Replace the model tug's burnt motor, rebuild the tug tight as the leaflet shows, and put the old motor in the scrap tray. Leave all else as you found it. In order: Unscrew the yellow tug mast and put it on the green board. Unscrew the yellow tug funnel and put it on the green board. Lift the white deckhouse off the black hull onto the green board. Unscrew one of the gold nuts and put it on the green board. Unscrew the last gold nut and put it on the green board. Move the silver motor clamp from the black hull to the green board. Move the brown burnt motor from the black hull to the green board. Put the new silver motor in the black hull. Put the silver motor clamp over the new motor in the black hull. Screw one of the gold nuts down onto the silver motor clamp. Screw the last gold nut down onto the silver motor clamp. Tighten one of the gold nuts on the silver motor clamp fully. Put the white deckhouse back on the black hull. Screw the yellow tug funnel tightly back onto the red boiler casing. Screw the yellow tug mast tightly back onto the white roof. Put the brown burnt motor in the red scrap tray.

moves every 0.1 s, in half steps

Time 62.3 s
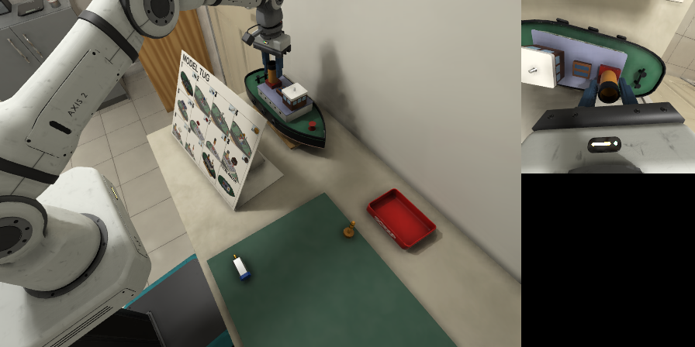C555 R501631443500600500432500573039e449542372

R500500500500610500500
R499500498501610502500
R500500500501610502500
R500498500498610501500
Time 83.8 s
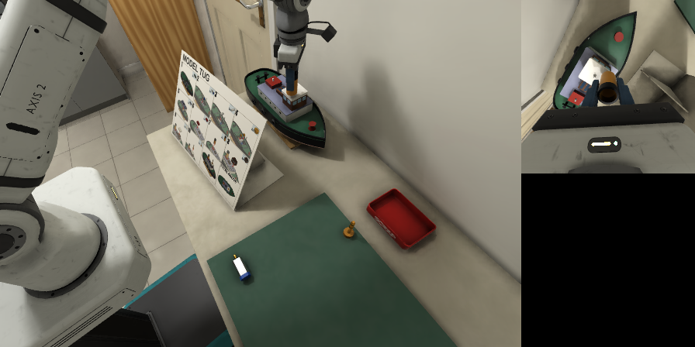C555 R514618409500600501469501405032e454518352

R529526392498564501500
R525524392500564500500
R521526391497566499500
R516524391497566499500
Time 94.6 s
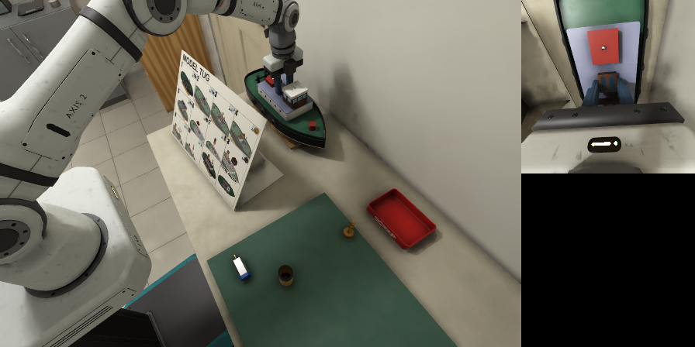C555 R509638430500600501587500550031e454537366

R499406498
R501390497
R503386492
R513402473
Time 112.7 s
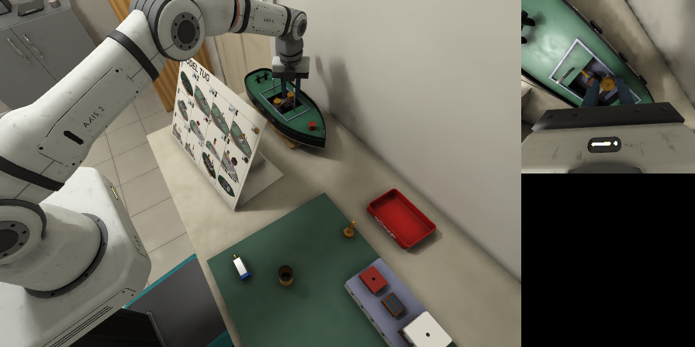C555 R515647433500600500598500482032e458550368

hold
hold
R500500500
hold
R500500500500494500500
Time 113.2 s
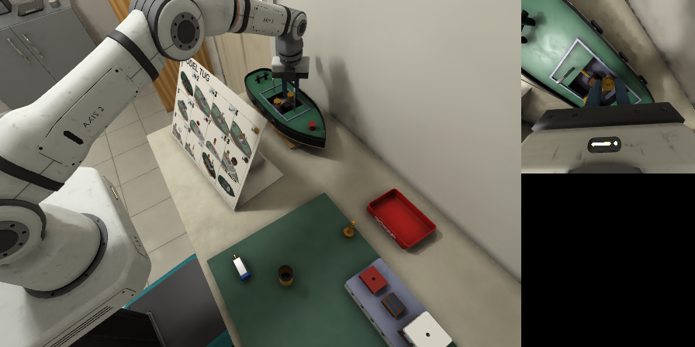C555 R515647433500600500598500483024e458550368

R500500500500474500490
R500500500500448500500
R500500500500420500500
R500500500500400500500
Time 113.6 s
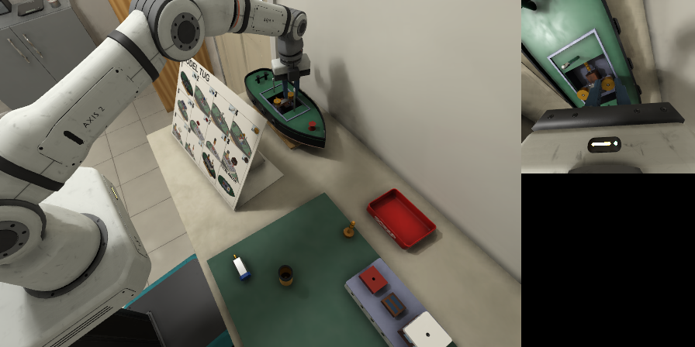C555 R515647433500600500597500525024e458551369

R500500500500390500500
R500500500500390500500
R500500500500390500500
R500500500500390500500
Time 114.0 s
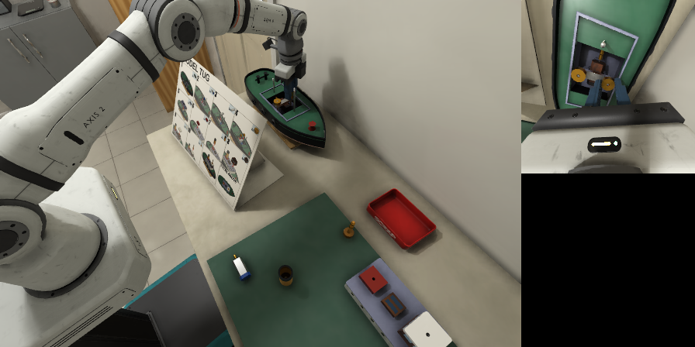C555 R515647433500600500550500586024e458551369

R499500498500388500500
R499500498502388499500
R499500498500390500500
R499500498500390500500
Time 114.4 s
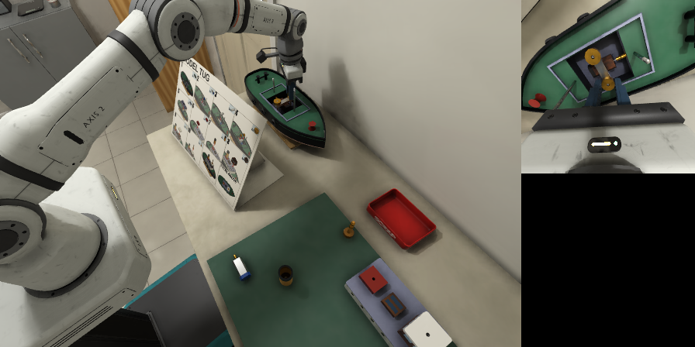C555 R515647433500600500474500597024e458550369

R499500498500390500500
R499500498500390500500
R499500498500390500500
R499500498500390500500
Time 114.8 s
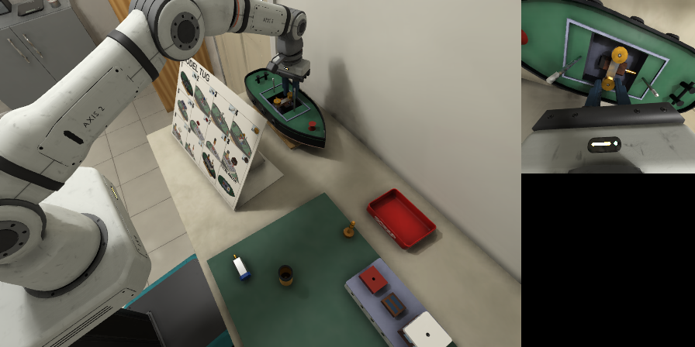C555 R515647433500600500419500558024e458550369

R499500498500388500500
R499500498500388500500
R499500498500390500500
R499500498500390500500
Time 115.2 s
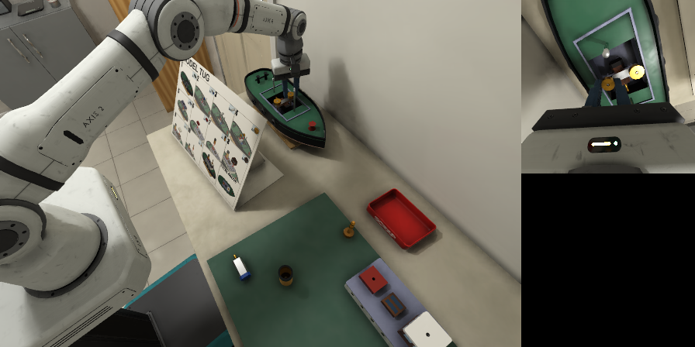C555 R515647433500600500401500483024e458550369

R499500498500390500500
R499500498500390500500
R501500497500390500500
R501500497500388500500
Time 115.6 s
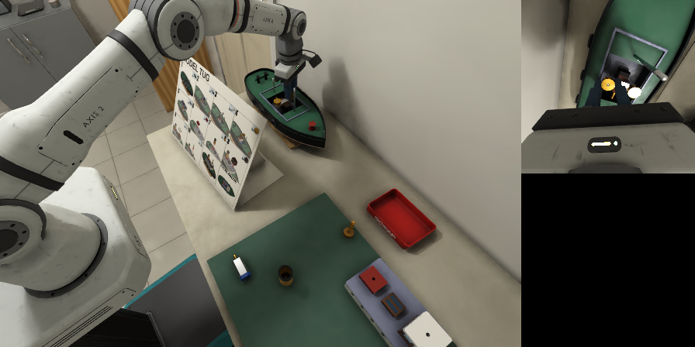C555 R515647433500600500450500413024e458550369

R501500497500388500500
R501500497500392500500
R501500497500408500500
R501500497500428500515
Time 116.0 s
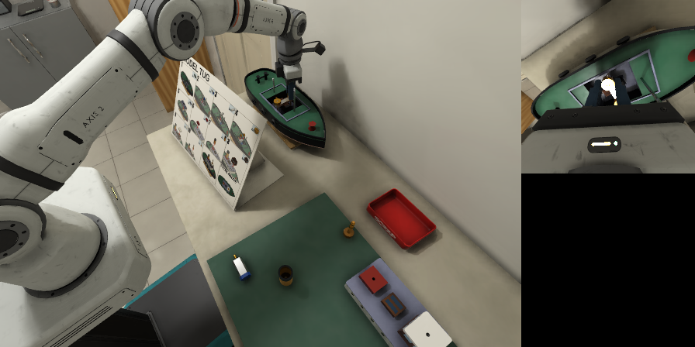C555 R515647433500600500519500402024e458550369

R502500499500458500508
hold
hold
R498498501
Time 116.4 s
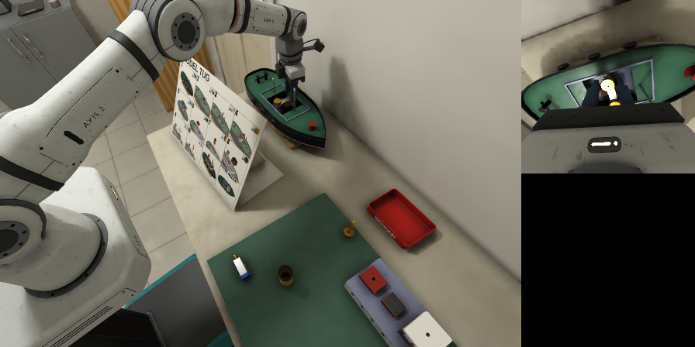C555 R515647433500600500531500405032e458551369

hold
hold
hold
R499500498500526500500
R499500498500554500500
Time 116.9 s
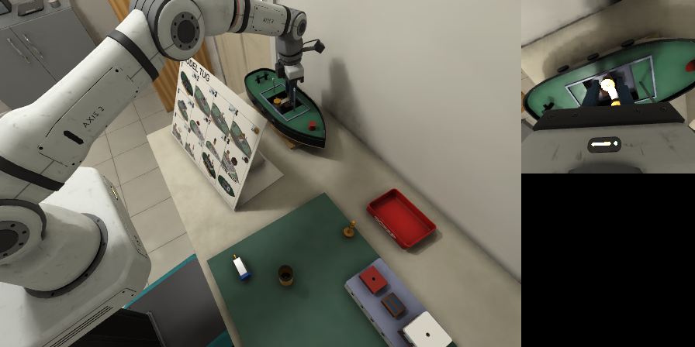C555 R515647433500600500519500402032e458550368

R500498500500582500500
R500498500500600500500
R500500500500608500500
R500500500500610500500
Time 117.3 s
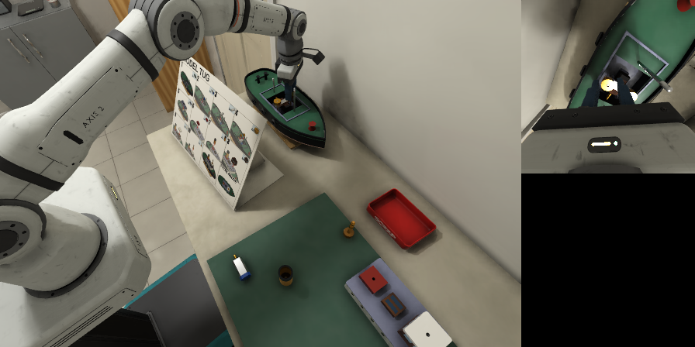C555 R515647433500600500451500413032e458550368

R500500500500610500500
R500500500500612500500
R499500498500612500500
R500498500500610500500
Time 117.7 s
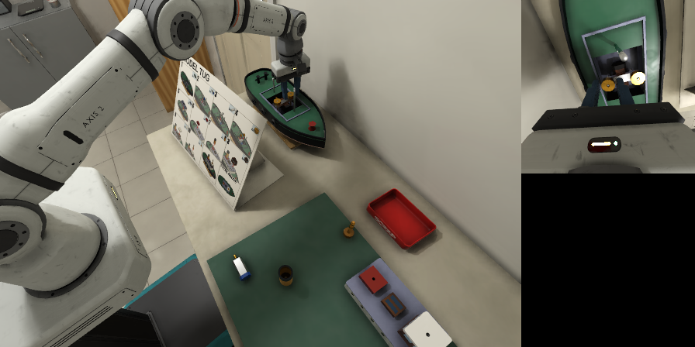C555 R515647433501600500407501464032e458550368

R500498500501610502500
R498500501501610502500
R499500498498610501500
R500498500498610501500
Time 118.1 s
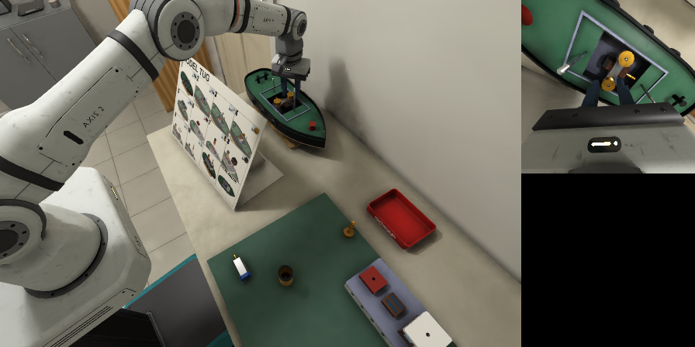C555 R515647433500600500409500541032e458550368

R500498500500610500500
R500500500500610500500
R499500498500610500500
R498500501500610500500
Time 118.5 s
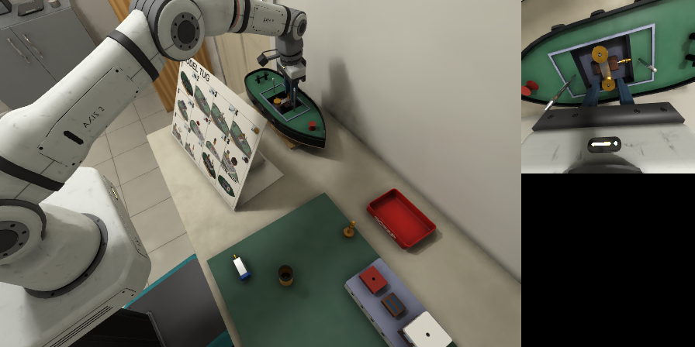C555 R515647433500600500473500596032e458550368

R500498500500612500500
R500498500500612500500
R499500498500610500500
R500500500500610500500
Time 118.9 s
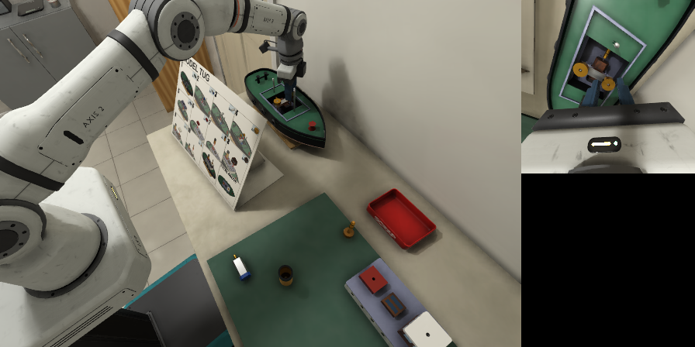C555 R515647433500600500550500587032e458550368

R500500500500610500500
R500500500500610500500
R500500500500610500500
R500498500500608500500
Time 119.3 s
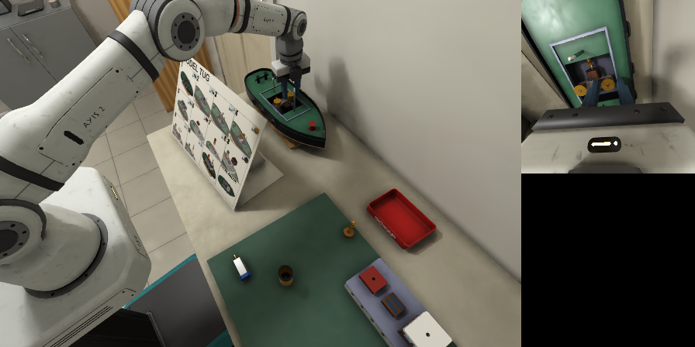C555 R515647433500600500597500526032e458551369

R500498500500594500500
R500498500500572500500
R499500498500542500500
hold
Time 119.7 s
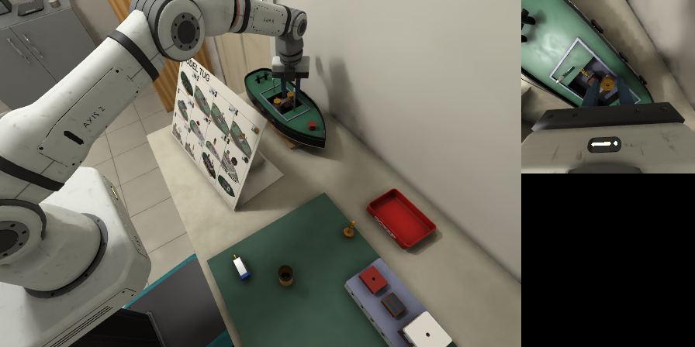C555 R515647432500600500598500482032e458551368

hold
R498498501500498500485
hold
R500500500500500500500
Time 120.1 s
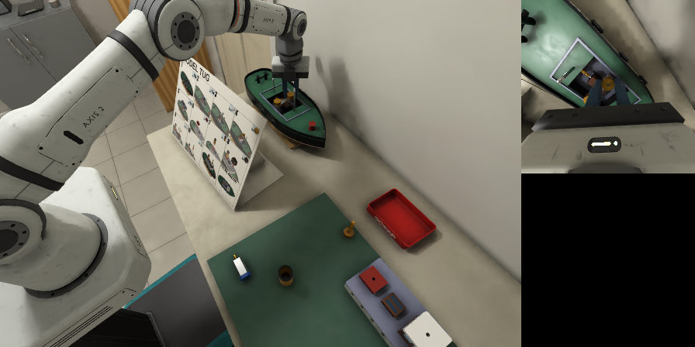C555 R515647433500600500599500483023e458550368

R500500500
R500500500500496500500
R500500500500474500492
R500500500500446500500
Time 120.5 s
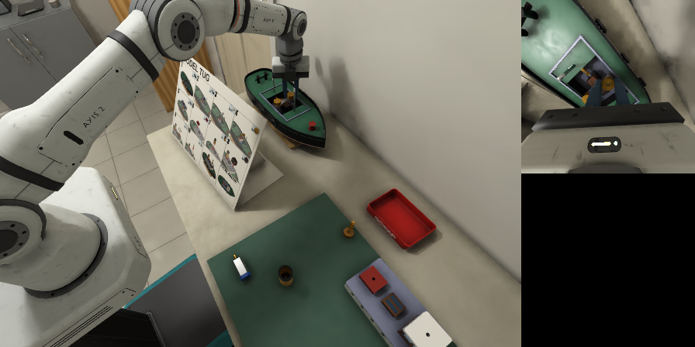C555 R515647433500600500600500495022e458550368

R500500500500418500500
R500500500502400499500
R500500500502392499500
R500500500500390500500
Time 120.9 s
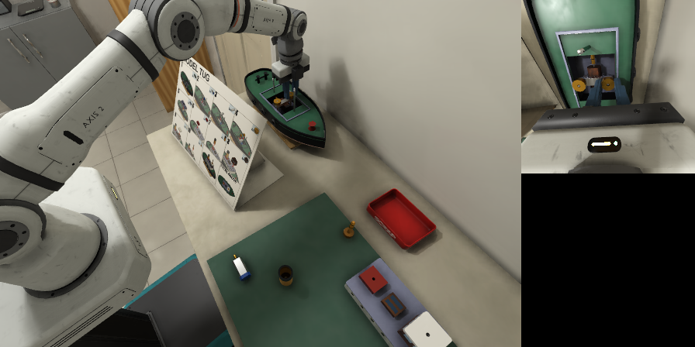C555 R515647433500600500579500561022e458550368

R500500500500390500500
R500500500500390500500
R499500498500390500500
R499500498500390500500
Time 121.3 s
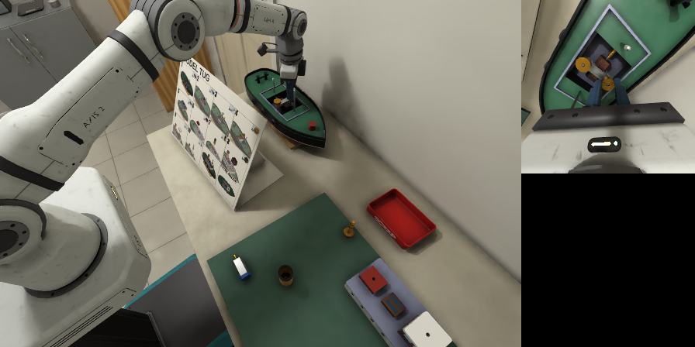C555 R515647433500600500513500599022e458550368

R499500498500390500500
R499500498500388500500
R499500498500388500500
R499500498500390500500
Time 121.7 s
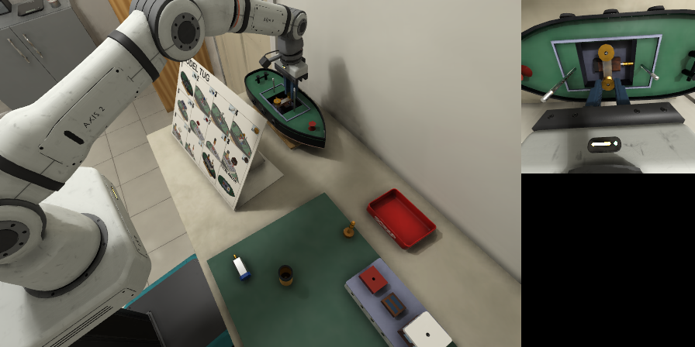C555 R515647433500600500439500579022e458551369

R499500498500390500500
R499500498500390500500
R499500498500390500500
R499500498500390500500
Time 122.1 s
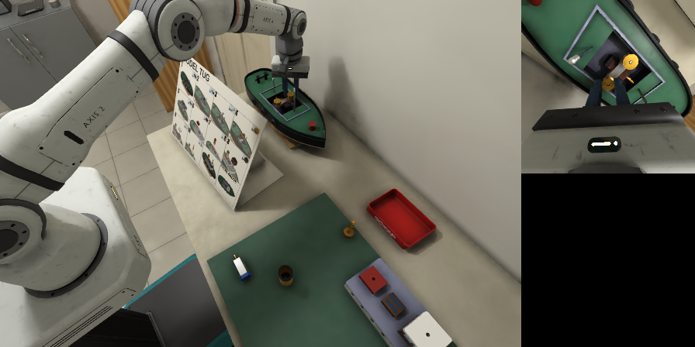C555 R515646433500600500403500523022e458551369

R499500498501388502500
R499500498501388502500
R499500498500390500500
R501500497500390500500
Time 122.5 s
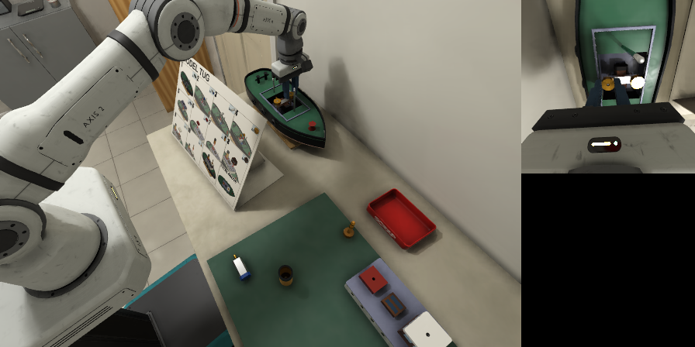C555 R515646433500600500421500439022e458550369

R501500497500390500500
R501500497500390500500
R501500497500390500500
R501500497500392500500
